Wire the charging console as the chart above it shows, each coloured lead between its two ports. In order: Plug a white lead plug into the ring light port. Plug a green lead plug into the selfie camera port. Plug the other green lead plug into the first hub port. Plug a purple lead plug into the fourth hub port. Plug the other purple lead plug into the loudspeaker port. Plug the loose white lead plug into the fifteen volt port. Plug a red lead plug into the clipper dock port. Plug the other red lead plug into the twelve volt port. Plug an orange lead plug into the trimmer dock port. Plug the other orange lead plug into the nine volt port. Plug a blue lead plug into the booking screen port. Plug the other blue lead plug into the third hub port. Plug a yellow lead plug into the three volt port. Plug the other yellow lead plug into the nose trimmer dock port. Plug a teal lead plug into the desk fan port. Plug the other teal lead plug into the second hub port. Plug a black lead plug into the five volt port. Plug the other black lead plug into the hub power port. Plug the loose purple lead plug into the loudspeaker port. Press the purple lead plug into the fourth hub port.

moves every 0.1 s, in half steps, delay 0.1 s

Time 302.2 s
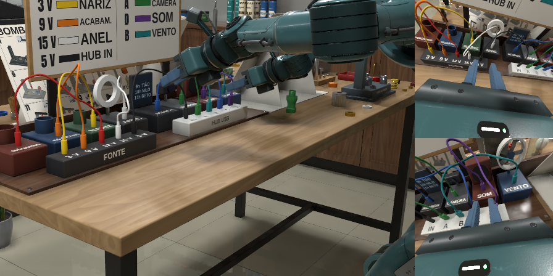C516 R519573624426542553558501581021e606515644 L483554535433550554563501578026e550517437

R546484466e503484503
R548472465
R548460465
R547452468
R543450471
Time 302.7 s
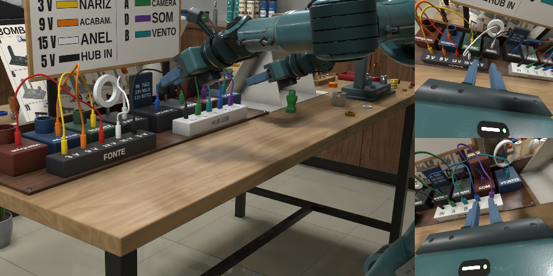C516 R532566615426542552558501581021e607512646 L483554535433550554563501578026e550516437

R531462478
R517478487
R508488493
R505492496
hold
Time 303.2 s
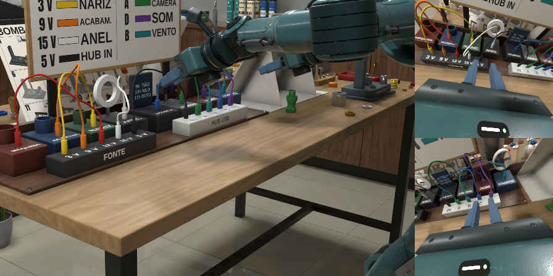C516 R539558611426542553558501581021e608508646 L483554535433550554563501578026e550516437

hold
hold
R486524517499500496512e503506503
R472548533496500493500e507516508
R468556541496500493500e507520508
R469556538496500493500
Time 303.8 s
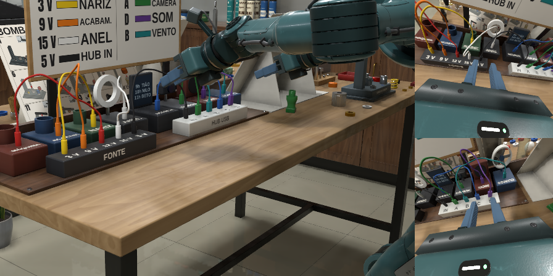C516 R536563614427544552558500581033e608509647 L483554535433550554563501578026e550517437

R469556538496500493500
R469554538496500493500
R469546536496500495500
R468538532497498497500
R470530525e497512497
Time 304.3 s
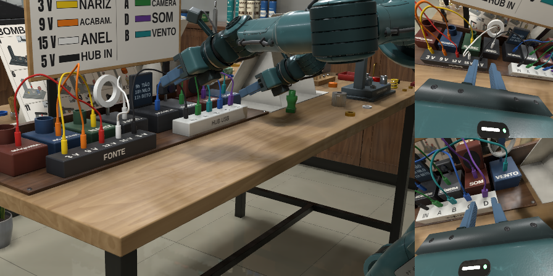C516 R527577624430550551559499581033e609516648 L483554535433550554563501578026e550517437

R471522521e494508493
R475514516500500500500e494508493
R479508514e494508493
R484504509e497504497
R491502505e497504497
